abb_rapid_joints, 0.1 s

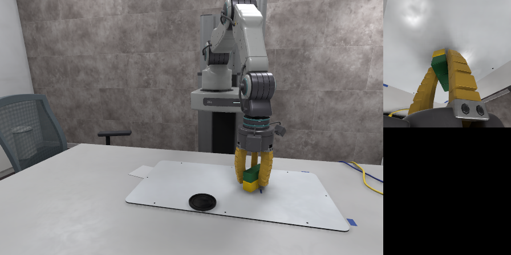R joints -20 68 77 35 54, 536 172 23, 0 0 -100, -56 -83 0, 37. Torso joints 505. Camera 1103 157 313, -93 -25 -26, -25 97 -1
MoveAbsJ [-19.7,68.4,76.9,34.7,53.7], vmax, fine, tool0;
g_MoveTo 36.6;
Set_torso [505.5];

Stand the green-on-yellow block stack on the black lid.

MoveAbsJ [-19.4,67.3,77.1,35.6,53.3], vmax, fine, tool0;
g_MoveTo 26.9;
